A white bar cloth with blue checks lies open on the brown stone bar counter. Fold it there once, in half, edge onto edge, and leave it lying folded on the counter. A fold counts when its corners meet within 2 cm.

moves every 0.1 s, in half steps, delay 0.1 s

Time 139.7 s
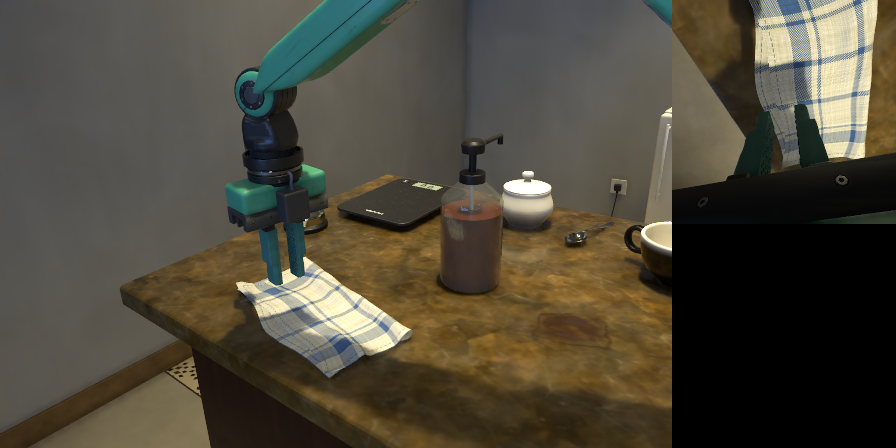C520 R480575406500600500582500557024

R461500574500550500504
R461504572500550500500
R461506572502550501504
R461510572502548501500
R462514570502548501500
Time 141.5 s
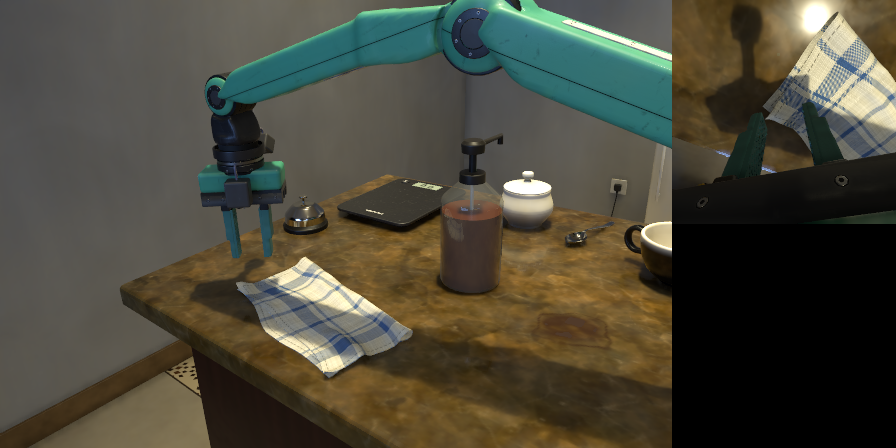C520 R466580431500600500600500496028

R499536473500516500500
R499538476500514500500
R499536483
R496534492500504500500
R495532496
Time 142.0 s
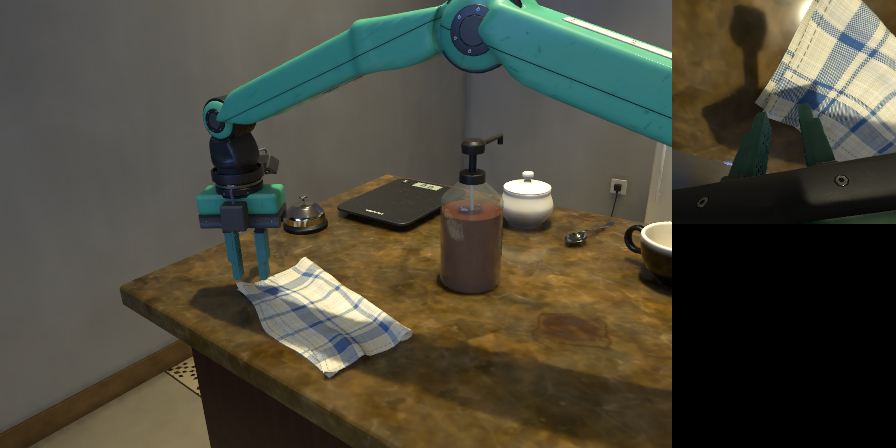C520 R465587427500600500599500487027

R494528500
R494522500
R497514500
R500508500500500500495
R500504500
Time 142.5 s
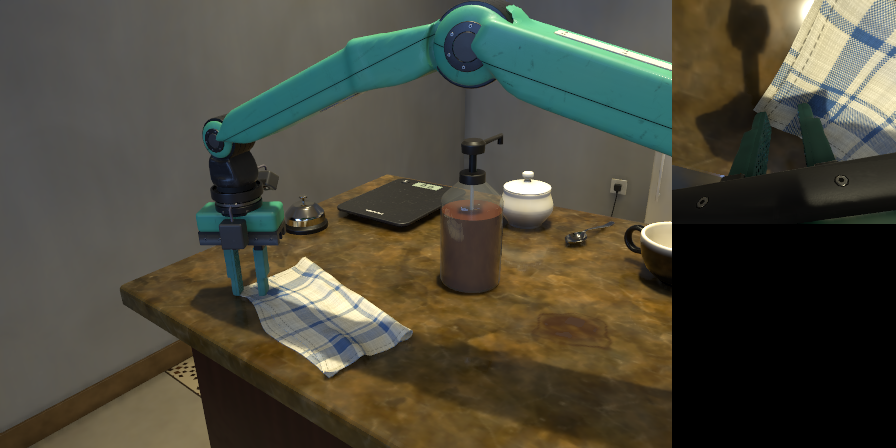C520 R464592426500600500599500486027

R500504500500500500492
R500504500500500500490
R500504500500500500503
hold
R501502498
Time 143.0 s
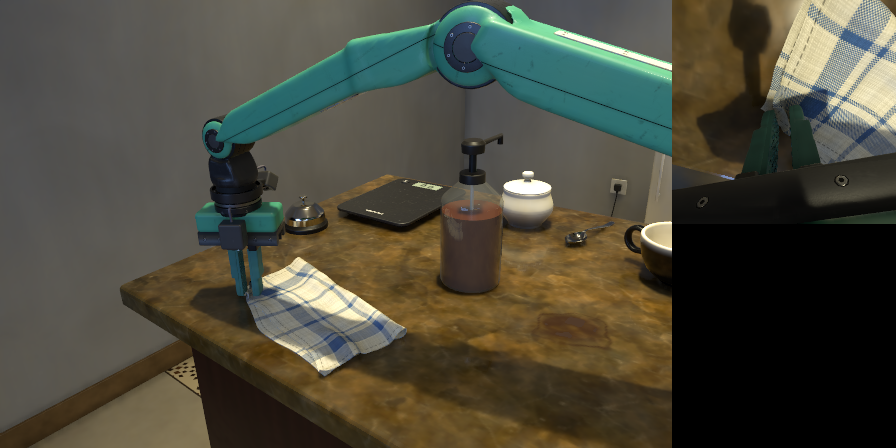C520 R464592426500600500599500486013

R501492498
R501478498498500499504
R503462500
R502448501500498500519
R507442501500492500500
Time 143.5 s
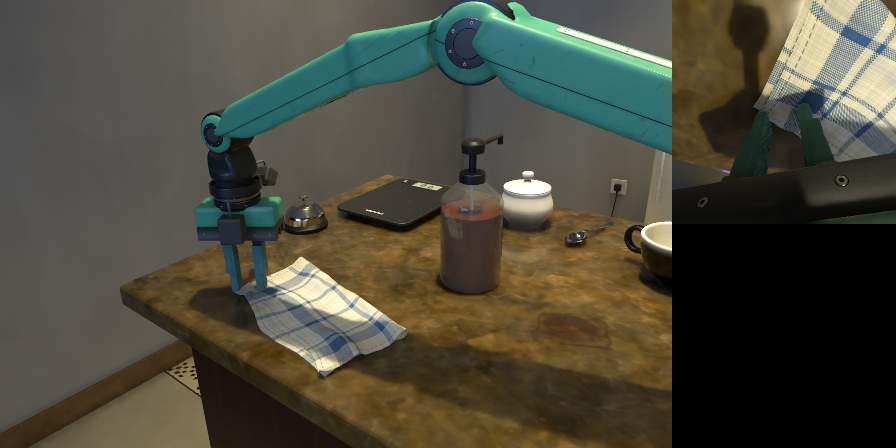C520 R464589426500600500599500486026

R508444499500486500500
R510462498500488500500
R506480500
hold
hold
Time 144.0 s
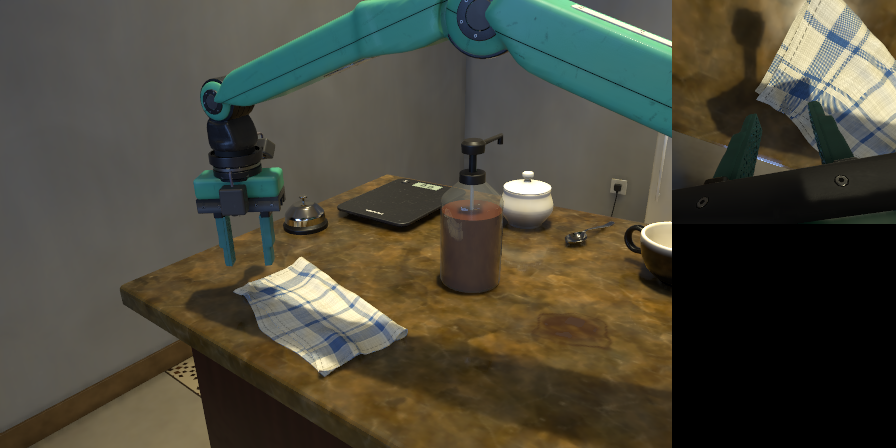C520 R466580426500600500600500493045

R500498500
hold
R500490497500498500500
R502476494500494500500
R509456486500490500511
R515438476500486500500
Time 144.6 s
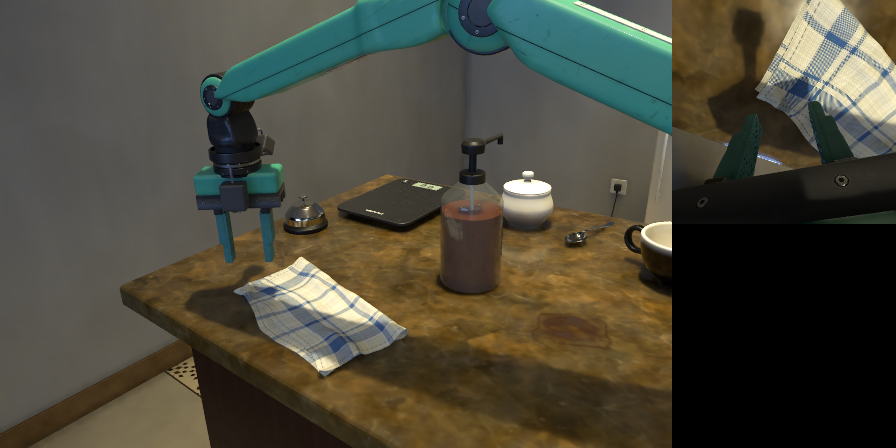C520 R466577426500600500600500495045

R524424462500482500525
R533414449500480500500
R543410437500478500515
R549410426498476499500
R553416419498474499514
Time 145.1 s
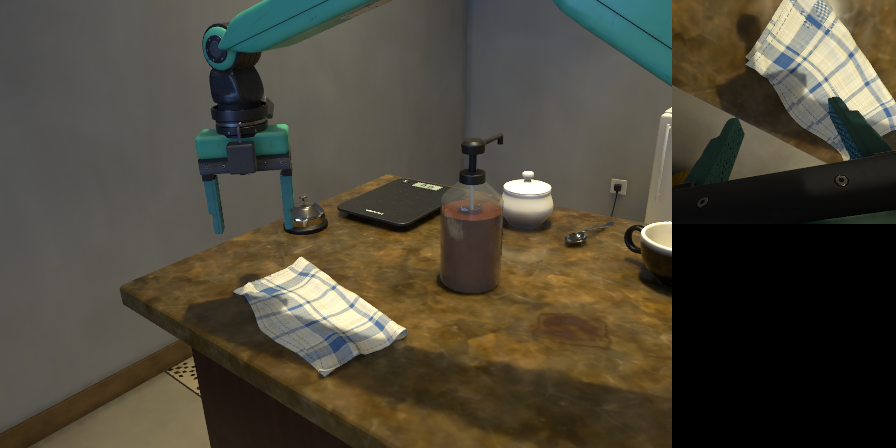C520 R471562418499600500600501507085

R555422416498474499500
R558430413498476499511
R558438410500476500500
R556450414500478500500
R553460419498480499500
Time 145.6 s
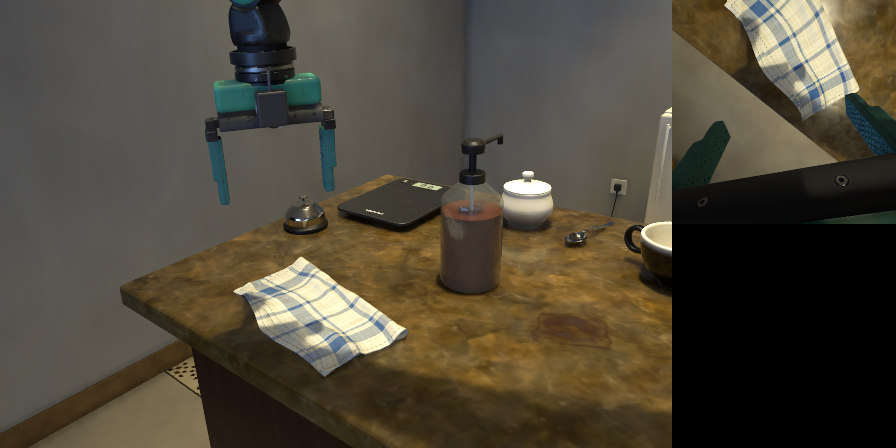C520 R483546400500600500597500525110

R546472429498484499500
R540482440498486499500
R529490456500490500500
R516494474
R506498490
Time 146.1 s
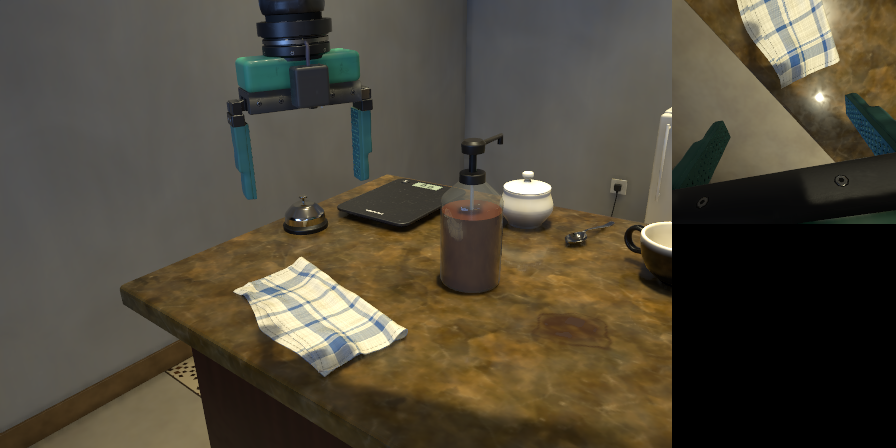C520 R492540386499600500593500536110

hold
hold
hold
hold
hold
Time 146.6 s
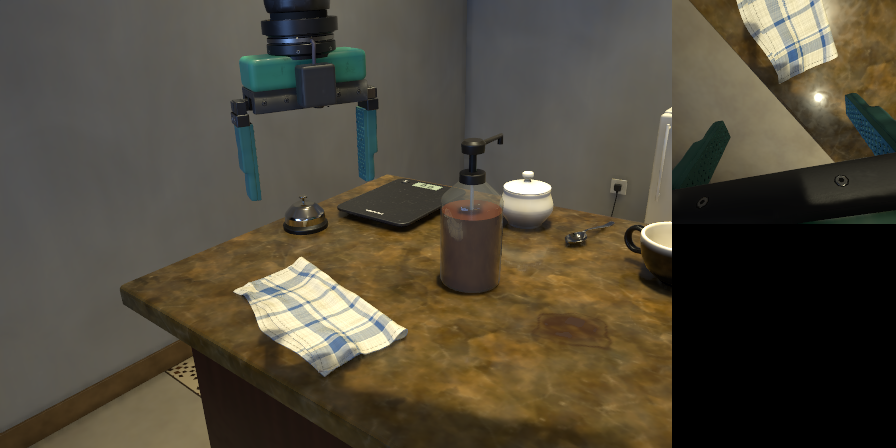C520 R493540384499600500593500537110

R500500500
hold
hold
hold
hold
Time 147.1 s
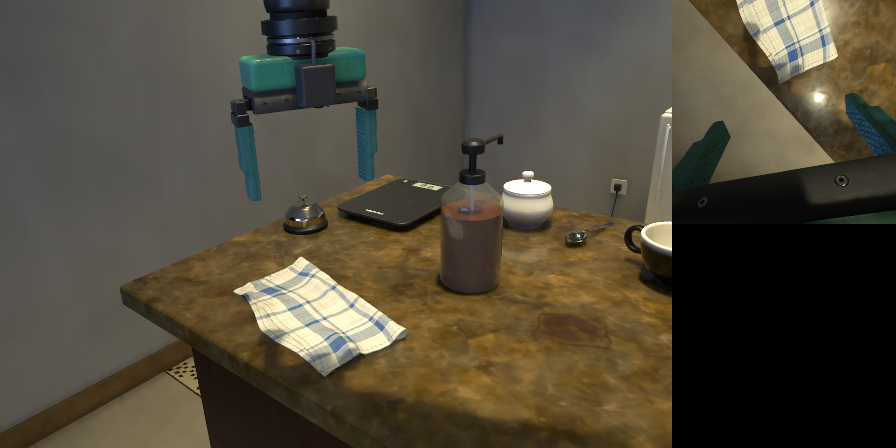C520 R493540385500600500593500537110

done
